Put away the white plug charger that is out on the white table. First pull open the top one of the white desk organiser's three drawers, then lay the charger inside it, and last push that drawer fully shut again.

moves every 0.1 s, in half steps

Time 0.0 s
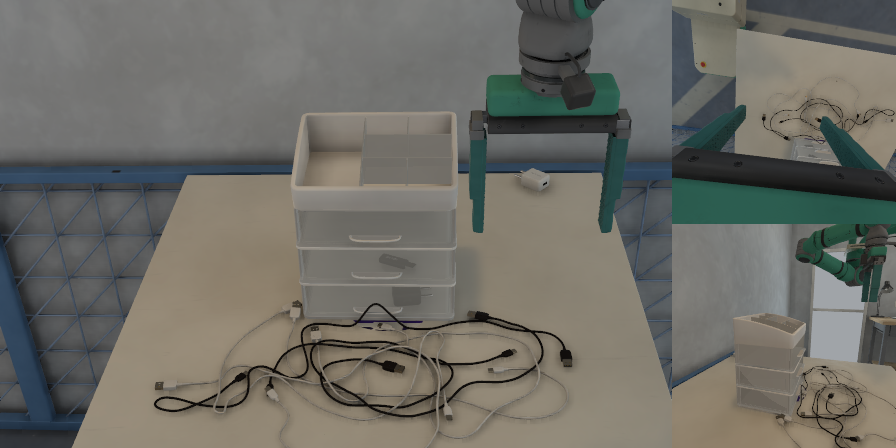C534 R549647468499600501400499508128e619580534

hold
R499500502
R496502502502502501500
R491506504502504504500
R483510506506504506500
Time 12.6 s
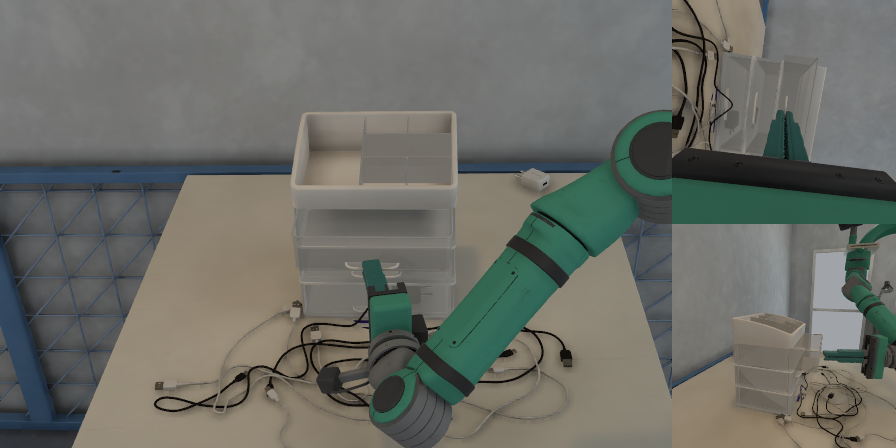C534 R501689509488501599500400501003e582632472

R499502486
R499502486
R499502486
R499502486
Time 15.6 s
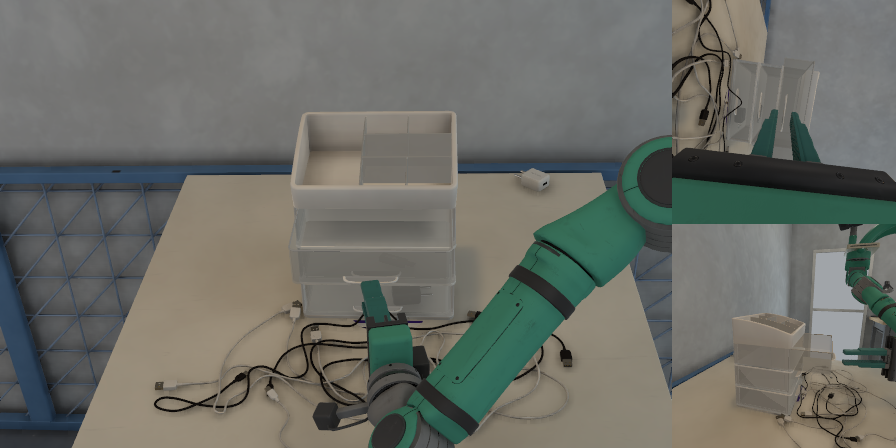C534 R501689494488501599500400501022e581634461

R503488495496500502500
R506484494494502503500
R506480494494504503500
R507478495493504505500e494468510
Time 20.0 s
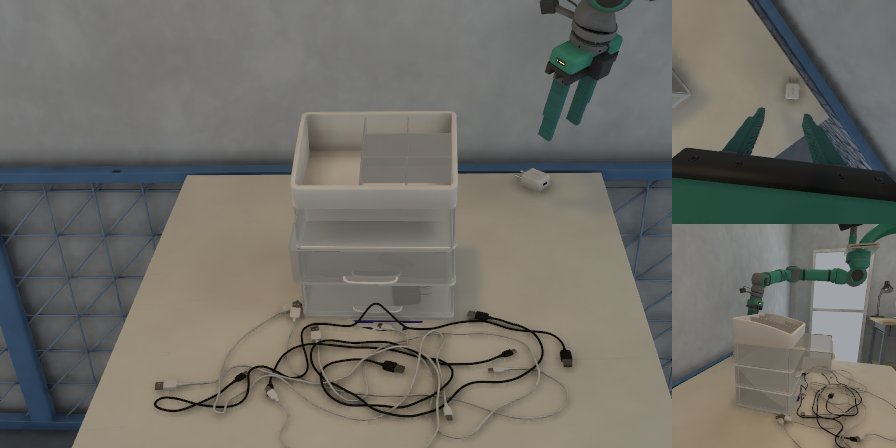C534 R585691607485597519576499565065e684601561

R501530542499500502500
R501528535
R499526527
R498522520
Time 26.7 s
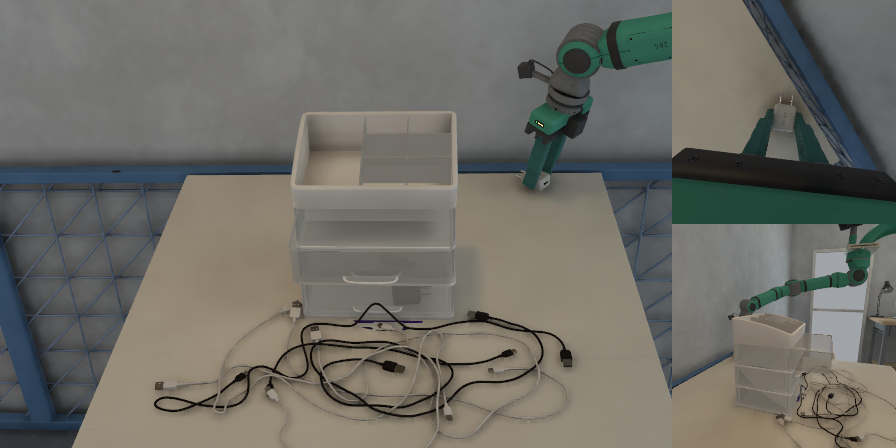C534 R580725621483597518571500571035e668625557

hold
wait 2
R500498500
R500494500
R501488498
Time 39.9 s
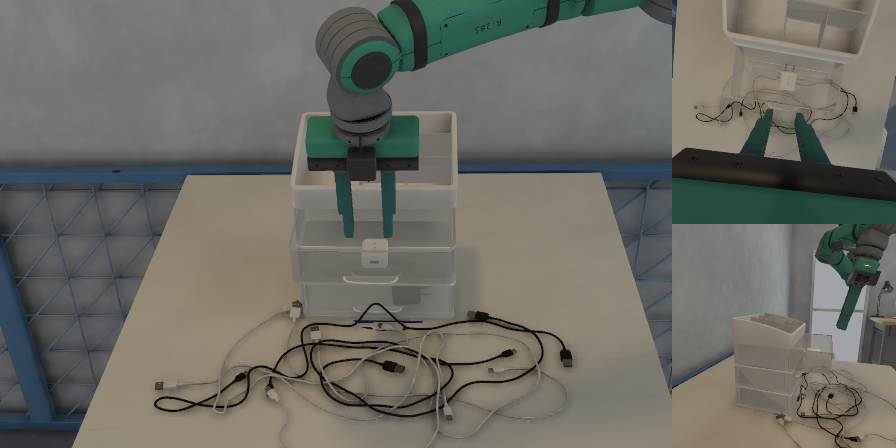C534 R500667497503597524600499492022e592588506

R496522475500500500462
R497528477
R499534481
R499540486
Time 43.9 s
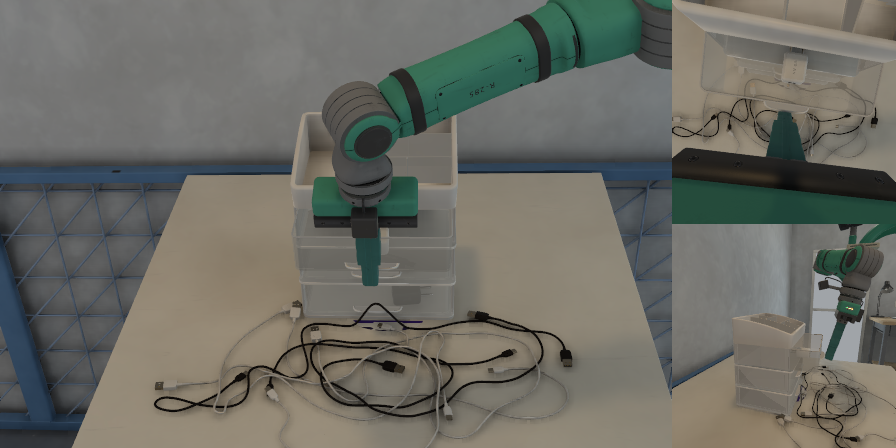C534 R500691505502597524600500492000e592602508

R503500520
R502498517
R502498517
R502498517
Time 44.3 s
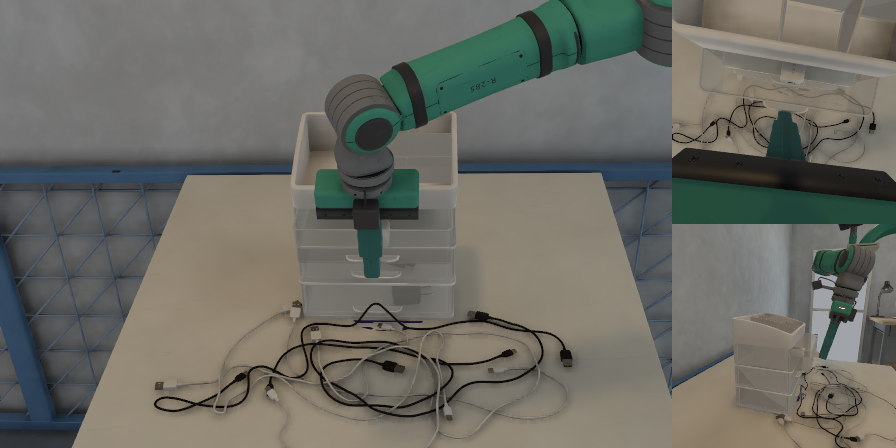C534 R501691510502597524600500492000e593602510

R500498516
R499498518
R501500519
R504500518
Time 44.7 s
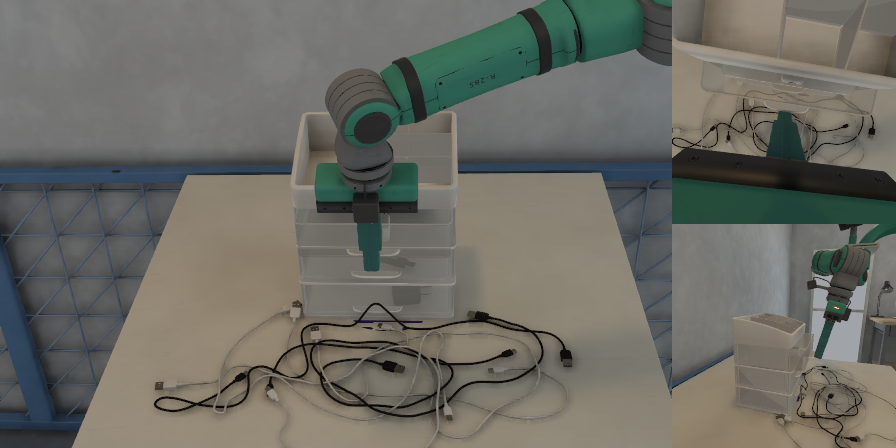C534 R501691513502597523600500492000e594602511

R504500518
R503500523
R502500517
R502498513
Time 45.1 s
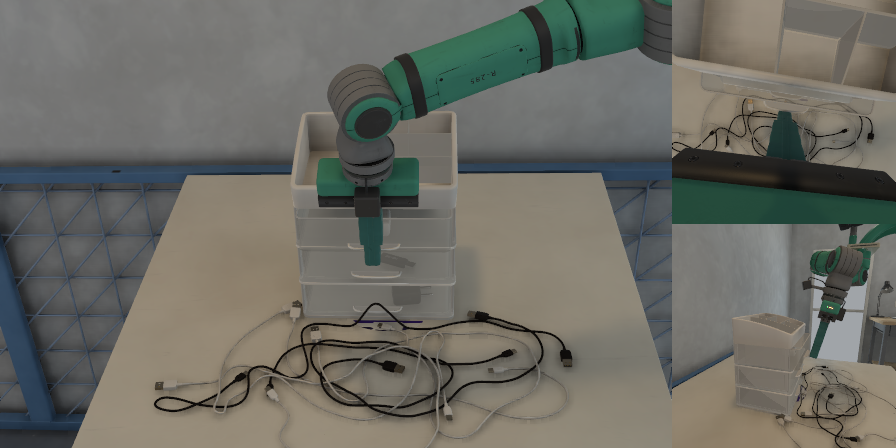C534 R501691516502597523600500492000e595602512

R502500517
R502500517500500500500
R502500513
R502500508
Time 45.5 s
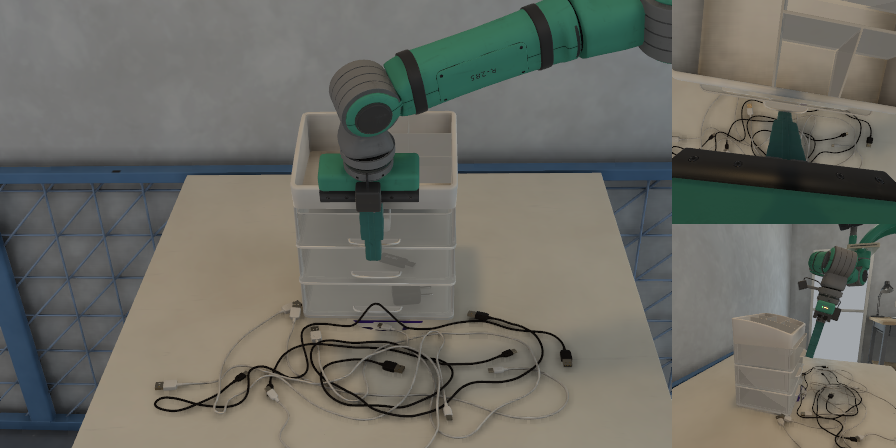C534 R502691520502597523600500492000e595603513

hold
hold
R499498497
hold
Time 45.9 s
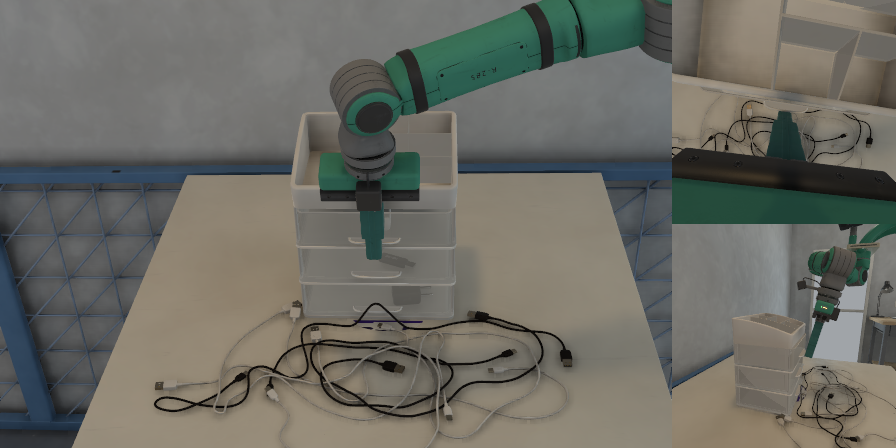C534 R502691520502597524600500492000e595603513

hold
R500500500
hold
R501500503
hold
R500500504
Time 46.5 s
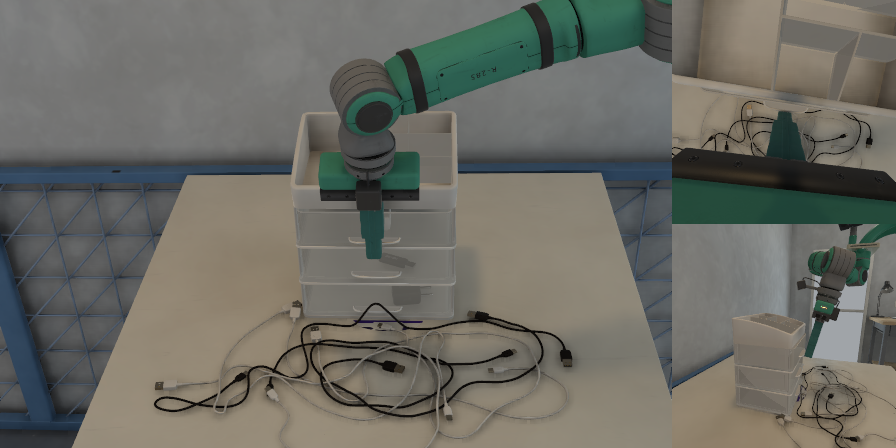C534 R502691520502597524600500492000e596603513

R500500504
hold
R501498503
R500498504
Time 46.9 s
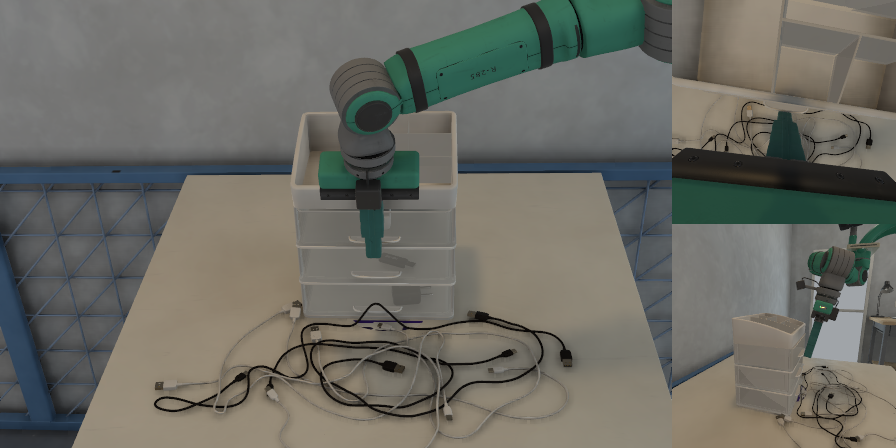C534 R502691521502597523600500492000e596603513

R500498504
R501500503
R501500503
R501500503
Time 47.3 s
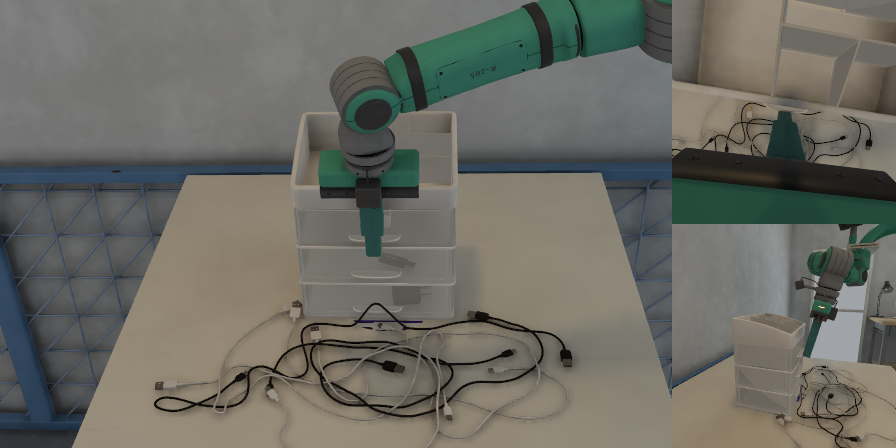C534 R502691522502597523600500492000e596603513

R501500503
R500500504
R500500504
R500498504
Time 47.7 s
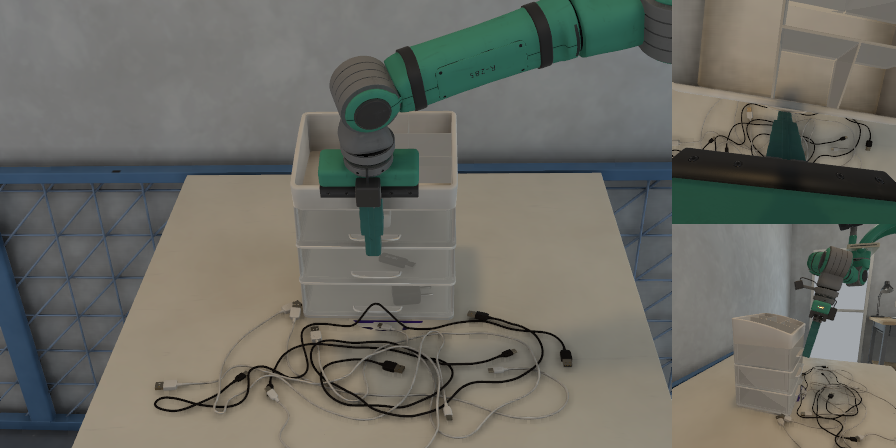C534 R502691522502597523600499492000e596603513

R502498505
R500500500
hold
hold
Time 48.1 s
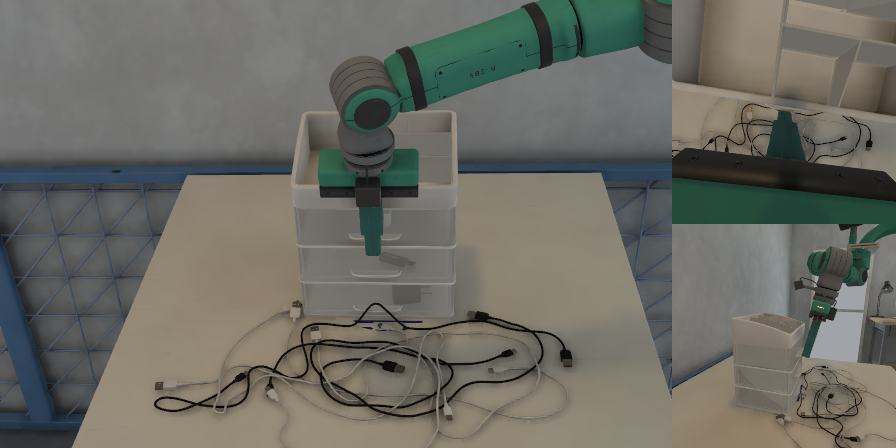C534 R502691522502597523600500492000e596603513

hold
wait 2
R500498496
R499498490
R499498481
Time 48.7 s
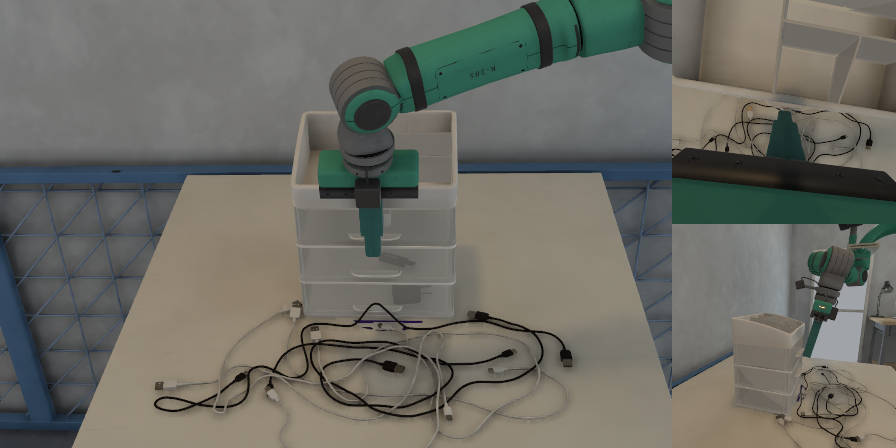C534 R502691521502597524600500492000e595603513

R500496472500500500514
R499492465500500500510
R499488458500500500518
R501486454
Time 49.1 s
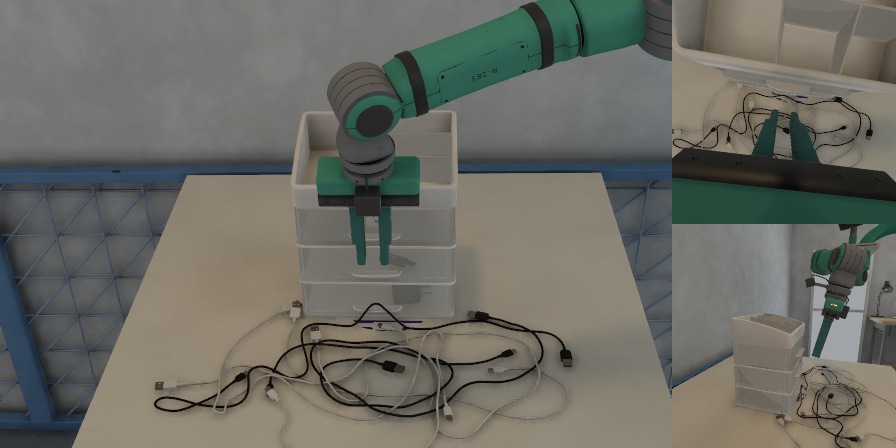C534 R501689513502597524600500492030e595601512

R503482454498500499529
R507478456
R508474458500500500519
R508472461
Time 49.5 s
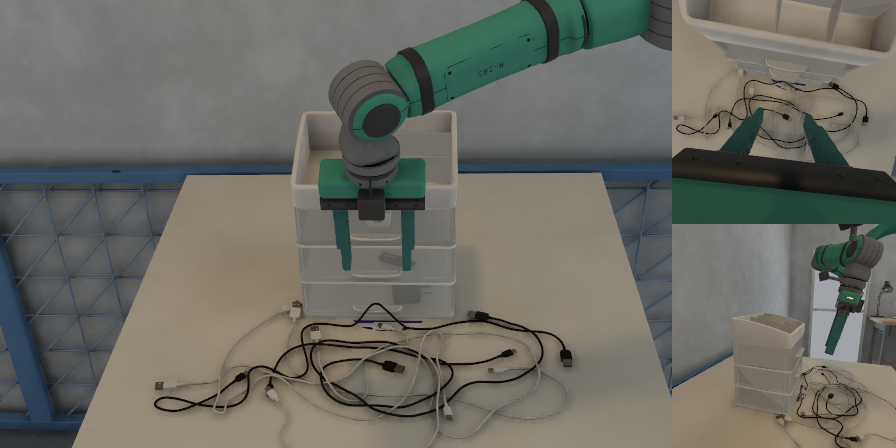C534 R503684504502597524600500492069e594597511

R508470461500500500520
R510466462
R512462463498500499519
R515460465
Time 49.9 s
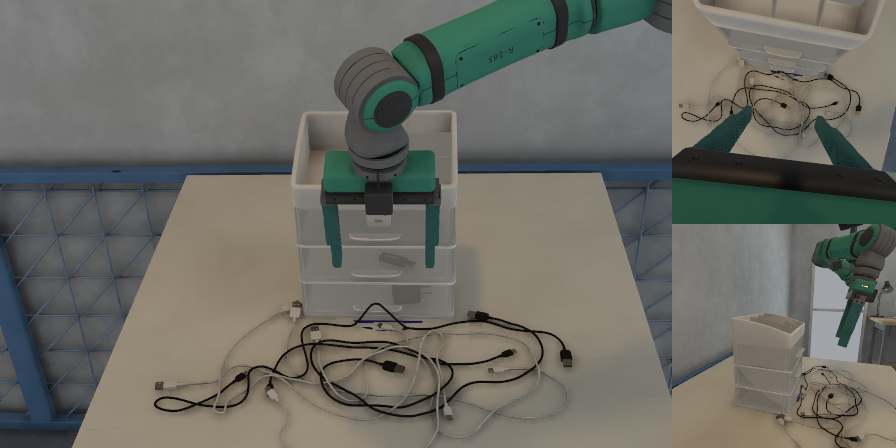C534 R505676495502597523600500492108e594592510

R514460467501500498519
R513462473501502498500
R508468477
R505478487
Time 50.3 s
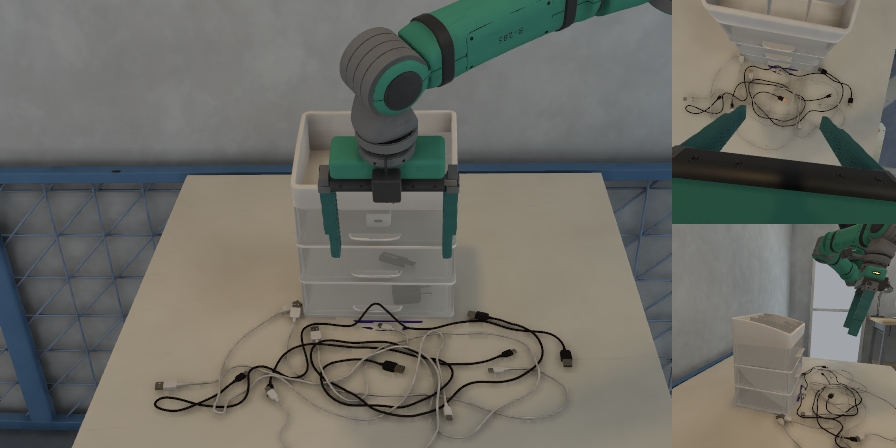C534 R507669490503597524600499491128e595587510

R505488491
R502494497
hold
hold
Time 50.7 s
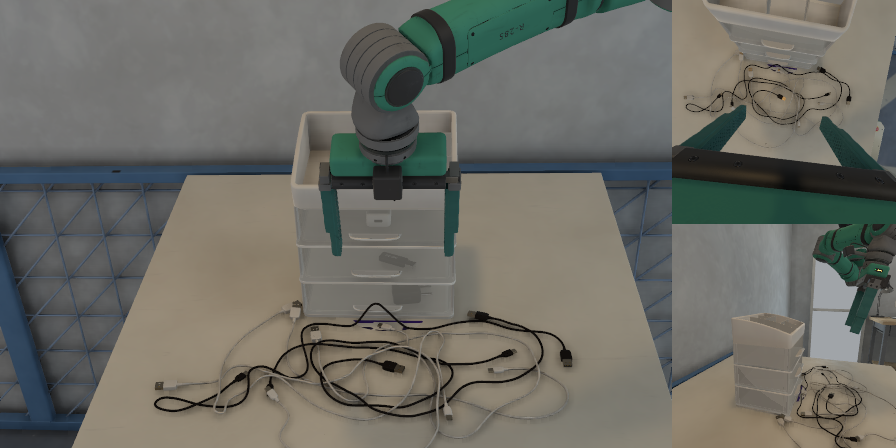C534 R507668489503597524600499491128e595586509

hold
hold
hold
hold
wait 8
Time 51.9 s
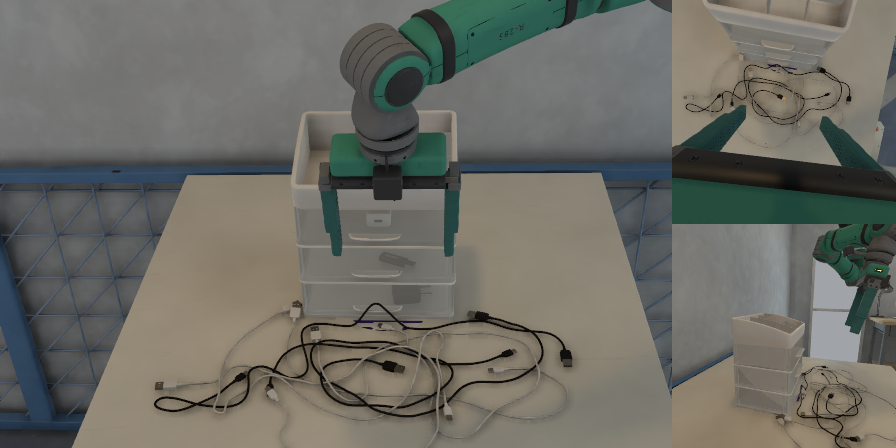C534 R507668489503597524600499491128e595586509

hold
hold
hold
R501500498
hold
R501500503
R500498504
hold
hold
hold
R500500496
hold
R501500498
hold
hold
hold
hold
hold
hold
R500500500
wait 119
done
